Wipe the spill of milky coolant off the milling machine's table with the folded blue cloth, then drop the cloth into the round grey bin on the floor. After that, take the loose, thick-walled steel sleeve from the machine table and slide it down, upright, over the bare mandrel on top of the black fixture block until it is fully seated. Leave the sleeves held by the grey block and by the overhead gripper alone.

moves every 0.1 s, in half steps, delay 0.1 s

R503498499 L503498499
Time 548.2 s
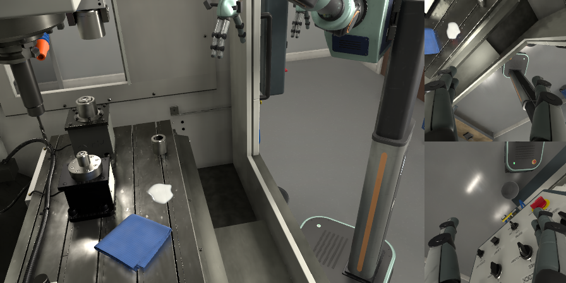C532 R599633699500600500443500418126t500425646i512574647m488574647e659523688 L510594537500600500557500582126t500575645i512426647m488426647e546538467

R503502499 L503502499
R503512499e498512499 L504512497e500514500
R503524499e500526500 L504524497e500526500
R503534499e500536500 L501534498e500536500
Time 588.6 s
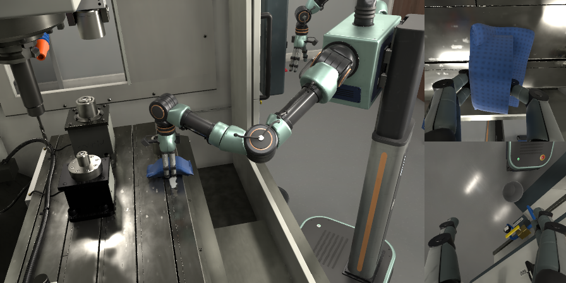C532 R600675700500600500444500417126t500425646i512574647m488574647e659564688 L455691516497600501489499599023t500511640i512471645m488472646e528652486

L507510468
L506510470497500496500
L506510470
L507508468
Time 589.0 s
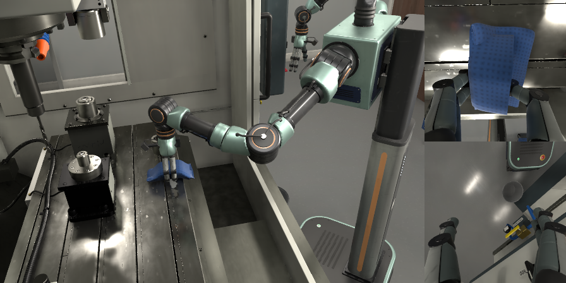C532 R600675700500600500443500418126t500425646i512574647m488574647e659564688 L456692511499600501489499599022t500510638i512471645m488472646e529649482

L508508466497498496500t500486495
L508508466
L507508468
L507508468500498496500
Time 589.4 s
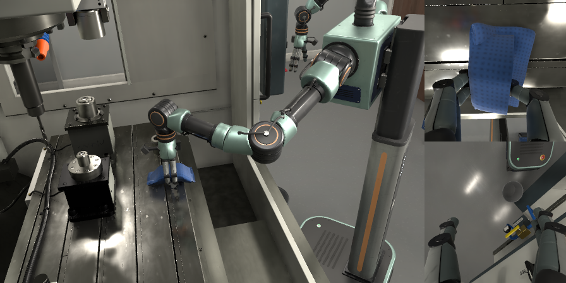C532 R600674700500600500443500418126t500425646i512574647m488574647e659564688 L457692506499600501489499599022t500510638i512471645m488472646e530645478

L507508468
L506508465
L506508465497498496500
L506508465496498494500
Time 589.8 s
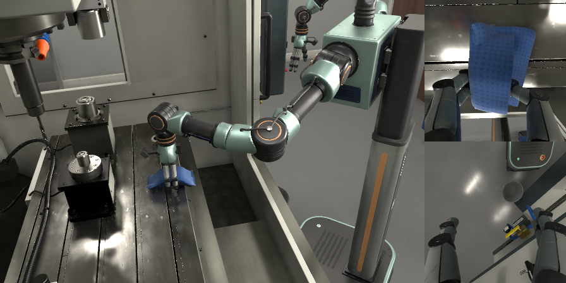C532 R600675700500600500443500418126t500425646i512574647m488574647e659564688 L457691501500600501489499599022t500510638i512471645m488472646e532641474

L507508463
L507510463498498495500
L508510462499500493500
L506510461
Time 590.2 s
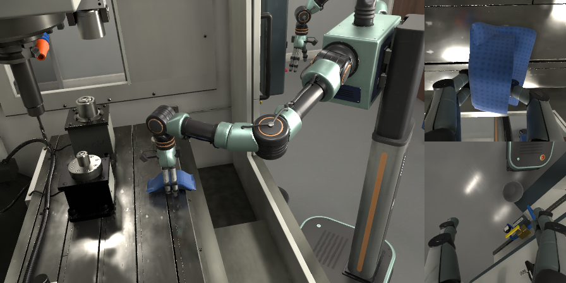C532 R600675700500600500443500418126t500425646i512574647m488574647e659564688 L458691496502600501489499599022t500510638i512471645m488472646e532637472

L507510463498498495500
L508510466
L506510474498498495500
L505510480
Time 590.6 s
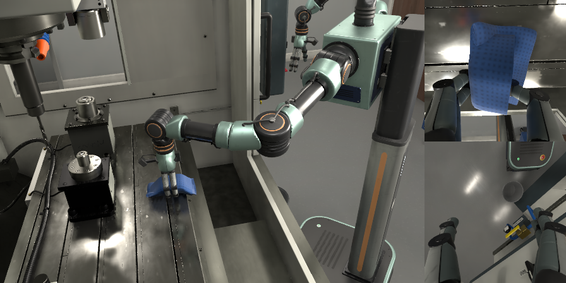C532 R600675700500600500443500418126t500425646i512574647m488574647e659564688 L458691491504600502490499599022t500510638i512471645m488472646e533634470

hold
Lt500486496
hold
L505510489
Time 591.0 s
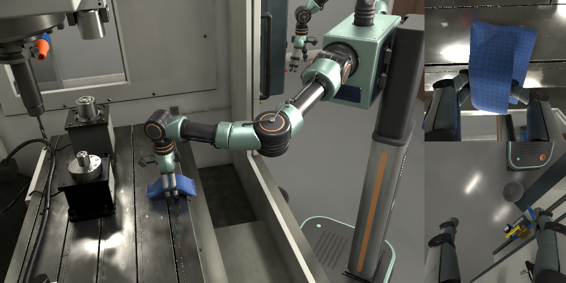C532 R600675700500600500443500418126t500425646i512574647m488574647e659564688 L458691490504600502490498599022t500510638i512471645m488472646e533634470

L504504491
L505494494
L503476499
L503456508
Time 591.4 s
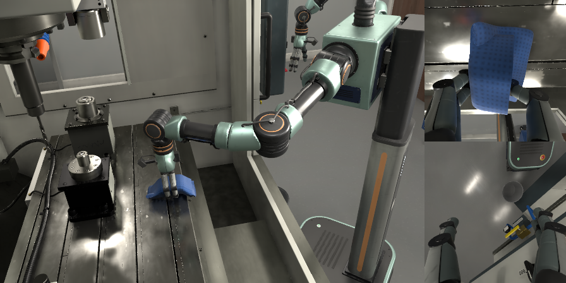C532 R599674699500600500444500417126t500425646i512574647m488574647e659564688 L459690489505600501489499599022t500510639i512471645m488472646e533634470

L502446519
R504500502 L501448530498500504500
L500454545498500508500
L498460553499500511500
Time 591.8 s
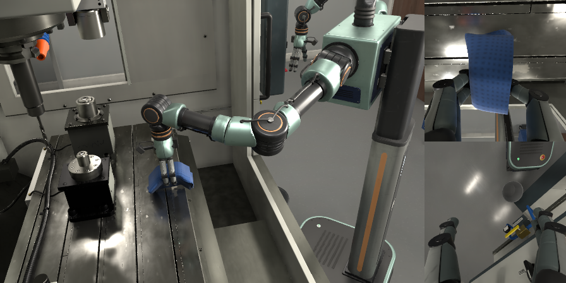C532 R599674699500600500443500418126t500425646i512574647m488574647e659564688 L458680494504600500489500599022t500511640i512471645m488472646e531633471

L498462559498500513500
L498466559498500513500
R504500500 L497476546500500509500
L499484529500500504500
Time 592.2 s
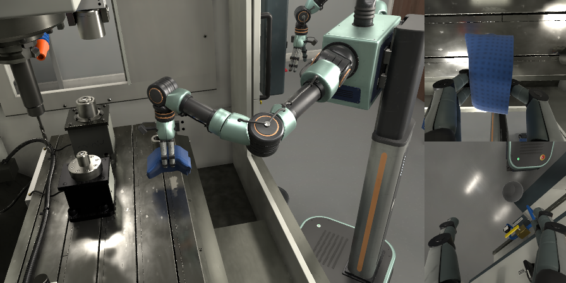C532 R599674699500600500443500418126t500425646i512574647m488574647e659564688 L456673507495600499489500599022t500511640i512471645m488472646e529637475

L502492514501500503500
R503498499 L503496504
hold
hold
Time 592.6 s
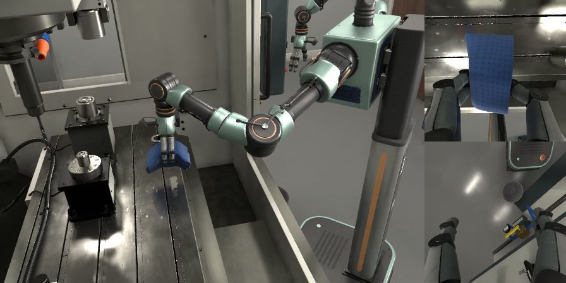C532 R600674699500600500443500418126t500425646i512574647m488574647e659564688 L456671510493600500489500599022t500511640i512471645m488472646e528639477

hold
hold
hold
R504502500497502501500
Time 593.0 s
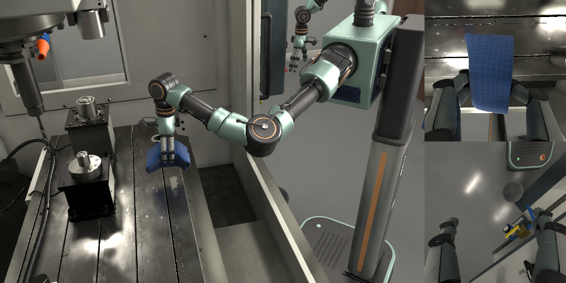C532 R599674699500600500443500418126t500425646i512574647m488574647e659564688 L456671510494600500489500599022t500511640i512471645m488472646e528639477

R507504499496504503500
R507506499494504504500
R509510500491506505500
R510512498489508504500
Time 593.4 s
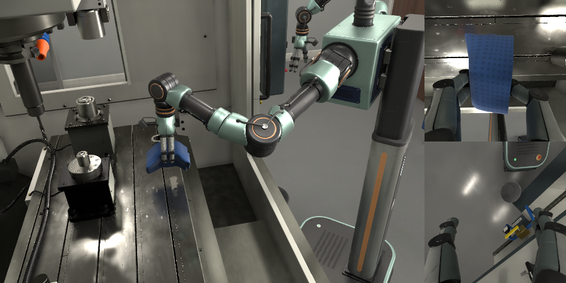C532 R600675699498600496441496419126t500425646i512574647m488574647e662567690 L456671510494600500489500599022t500511640i512471645m488472646e528639477

R511516496487510505500
R512518495486510506500
R514520494484512505500
R515522492481512506500 L504498500499500502500
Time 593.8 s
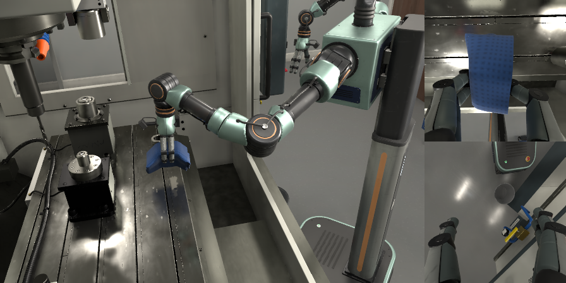C532 R602679698494599486436485425126t500425646i512574647m488574647e670575694 L456672510494600500489500599022t500511640i512471645m488472646e528639477

R514526489481512506500
R514530485479514505500
R513530482479514507500
R512532479476514508500
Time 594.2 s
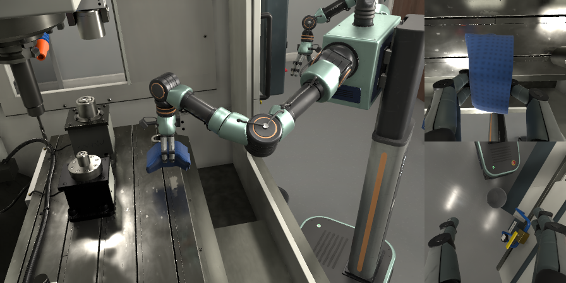C532 R604685695487595472430472435126t500425646i512574647m488574647e679589698 L456671510493600499489500599022t500511640i512471645m488472646e528639477

R512532475476514508500
R513532473475514505500
R511532470474512507500
R508532466474512507500e525574486
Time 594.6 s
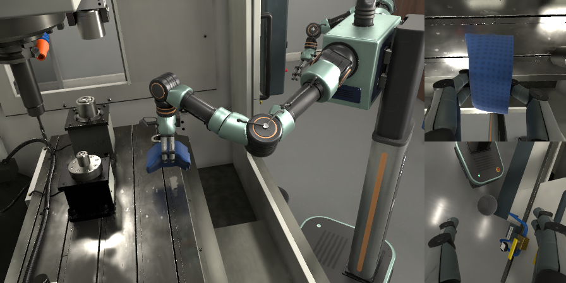C532 R606693690479587457426457449126t500425646i512574647m488574647e689609697 L456671510493600499489500599022t500511640i512471645m488472646e528639477

R504532464477510506500e529580478
R505528467479510507500e522578478
R503524466477510506500e520574474
R503522463479508505500 L503496499
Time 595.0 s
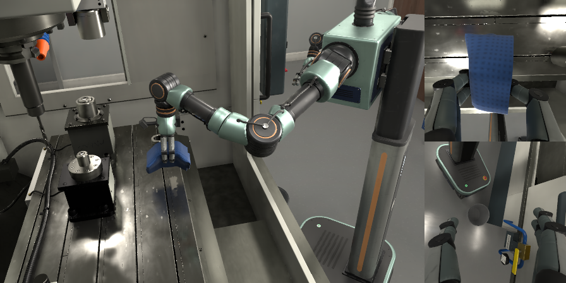C532 R606699682470577444425444465126t500425646i512574647m488574647e695626693 L456671510493600499489500599022t500511640i512471645m488472646e528639477

R500520464482506505500
R499516470482506505500
R500514473484504505500
R499510475487504505500
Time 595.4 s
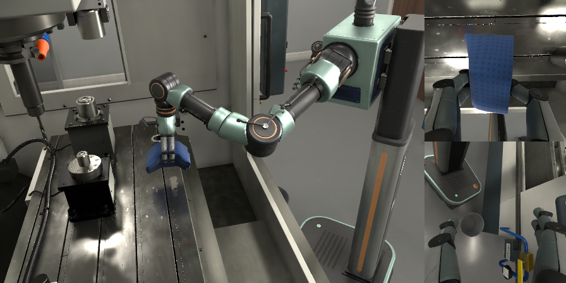C532 R605704675464567435426437477126t500425646i512574647m488574647e697639687 L456671510493600499489500599022t500511640i512471645m488472646e528639477

R498508481490504502500
R500506487493502501500
R500502491
R502500496499500502500
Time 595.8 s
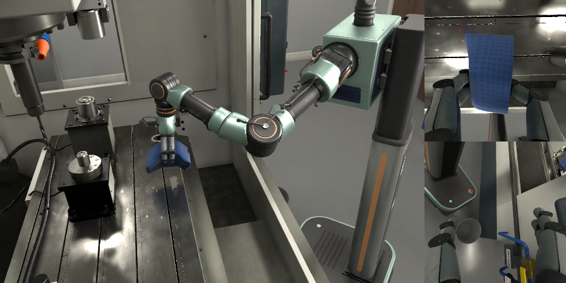C532 R605705671462562431426435483126t500425646i512574647m488574647e698647683 L456671510493600499489500599022t500511640i512471645m488472646e528639477

hold
hold
hold
hold
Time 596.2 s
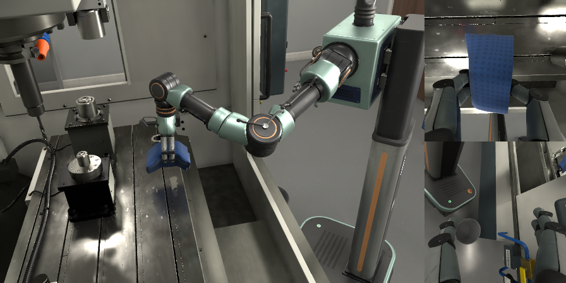C532 R605706671461561431427434483126t500425646i512574647m488574647e698647683 L456671510493600499489500599022t500511640i512471645m488472646e528639477

hold
R503496499
hold
hold
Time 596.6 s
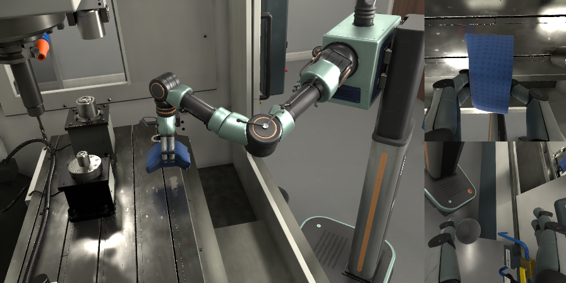C532 R605705671462561431427434483126t500425646i512574647m488574647e698647683 L456671510493600499489500599022t500511640i512471645m488472646e528639477

R504500497498500499500 L510498512504504497500
R503500495496502498500 L522496529507510495500
R500500491495504497500 L535494551512520495500
R499502488492504498500 L546492565517528493500
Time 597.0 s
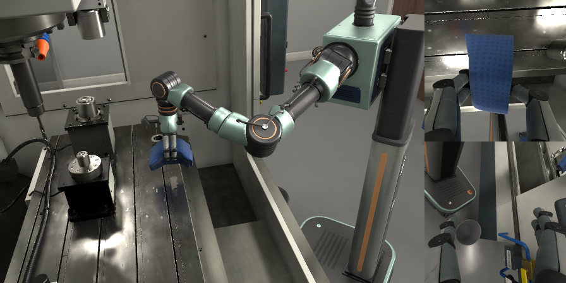C532 R605705670461560430426435485126t500425646i512574647m488574647e698647683 L459671514496600503494497600022t500511640i512471645m488472646e528639477

R499504484490506497500 L552492570521530490500
R498506481487508496500 L558492571521530488500
R497506479485508495500 L564492570520530487500
R497506479485508495500 L567492567520530487500
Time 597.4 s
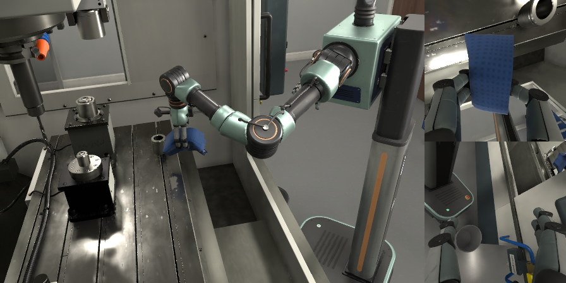C532 R604707666460555427423436494126t500425646i512574647m488574647e698652680 L470670530505598517516482597022t500511640i512471645m488472646e528640477

R497506479485510495500 L574494566519530485500
R497504479484510496500 L579496561520528483500
R495504478484508496500 L583498559519526480500
R495504478485506495500 L587502554518526478500
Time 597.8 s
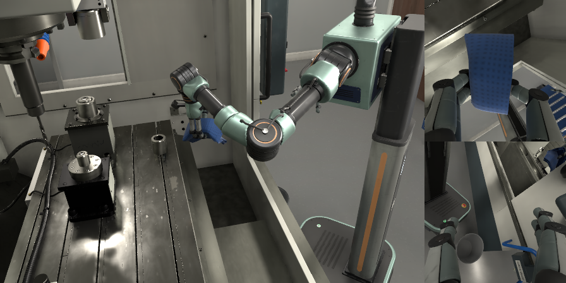C532 R603708662456548424421439507126t500425646i512574647m488574647e698658675 L487669545520594528533467588022t500511640i512471645m488472646e529643478

R495504478485508495500 L591510552514522476500
R495504478485508495500 L595516547513516473500
R495504478485506495500 L593522542511510470500
R494504477485506495500 L590530538507504468500
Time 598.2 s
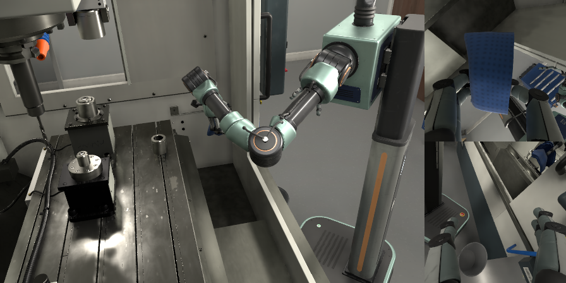C532 R601709657454541421419444518126t500425646i512574647m488574647e698663670 L507672556541585533538451579022t500511640i512471645m488472646e531651481

R493504474485506495500 L587538536502498465500
R495502475485506495500 L580542533497492465500
R494502477482506496500 L571546528495486466500
R494500477482506496500 L565546526491484469500
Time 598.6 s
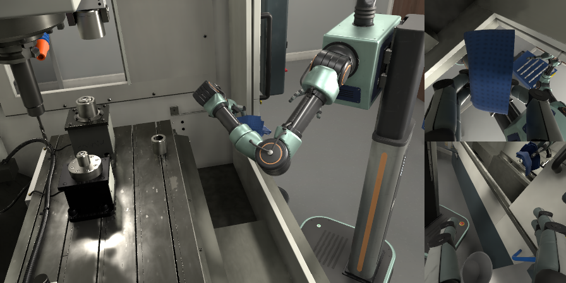C532 R600710652452533419418450528126t500425646i512574647m488574647e696669664 L526680564561571535521443579022t500511640i512471645m488472646e537664486

R492500476485504495500 L557546524490482471500
R493500474485504495500 L555546525487480471500
R492500476483504494500 L551546523486480473500
R494500477483504494500 L551544523486480473500
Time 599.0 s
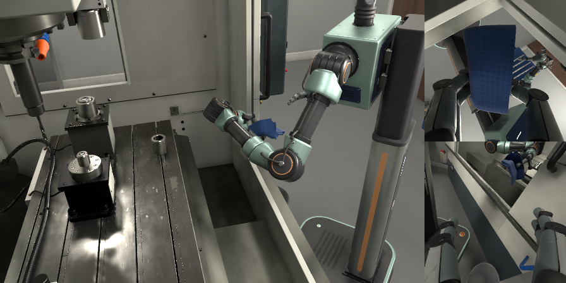C532 R598710646450524417417458537126t500425646i512574647m488574647e694674658 L538690570571559539497448585022t500511640i512471645m488472646e548675491

R492498476484504496500 L551544523485478472500
R493498474484504496500 L549542522485480472500
R493498474483504494500 L551540523486480473500
R492496476483502494500 L554538527486478473500
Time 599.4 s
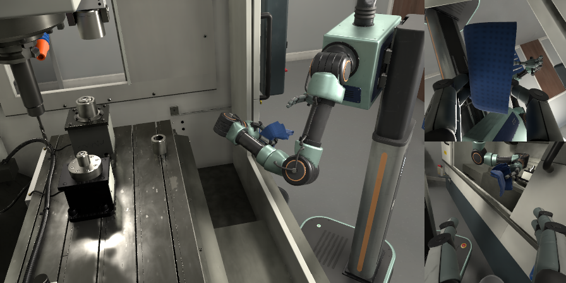C532 R596710641448516416417466545126t500425646i512574647m488574647e692678652 L549700575576548544474461588022t500511640i512471645m488472646e561684496

R491496478482502496500 L556536532487478471500t500484494i500518495
R491498478484502496500 L556532535489480472500
R495498479487502496500 L557526542494480472500
R496496485490502497500 L557516548498478472500
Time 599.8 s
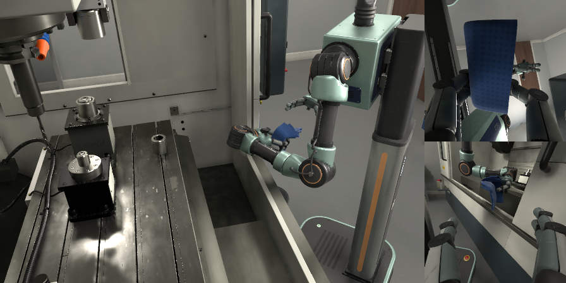C532 R593709636447507415417475550126t500425646i512574647m488574647e689682646 L561707583577536553453476585022t500511640i512471645m488472646e576689501

R497498487492502498500 L554504558507478472500
L546492561513480478500
R499498497498500499500 L534484553515482483500
L523482540512486488500
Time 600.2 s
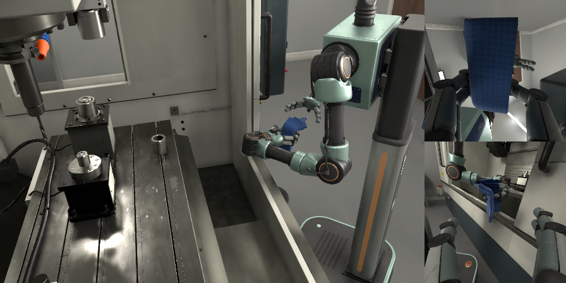C532 R593709634446503416417479552126t500425646i512574647m488574647e689683643 L572707596573518566436482575022t500511640i512471645m488472646e591692510

L511488523508490493500
R501500498 L505494509505496498500
hold
L500498500500500500500
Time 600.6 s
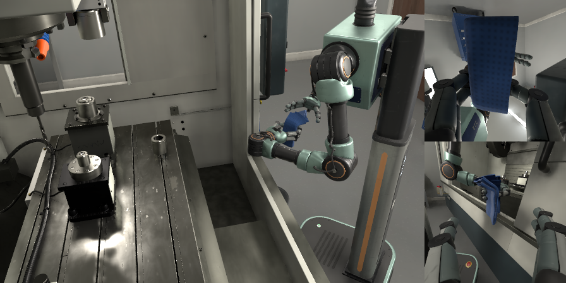C532 R593709634446503416417479552126t500425646i512574647m488574647e688684643 L574705601570511571431481570022t500511640i512471645m488472646e598692514

R501498498
hold
hold
hold
